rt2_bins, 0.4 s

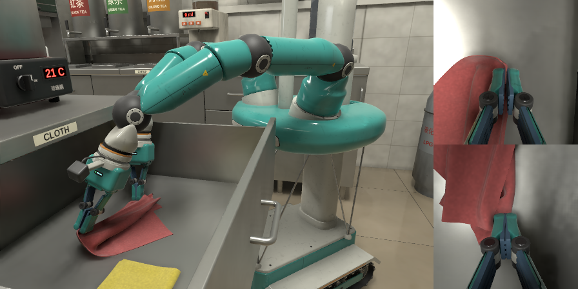R 644 110 626, 17 21 -96, 78 -62 0, 0. L 778 252 667, 50 0 -87, 61 -71 35, 2. Camera 781 811 990, -45 -83 -32, -88 48 -3

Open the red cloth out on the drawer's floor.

0 97 109 128 99 150 135 254 128 128 128 128 128 128 255
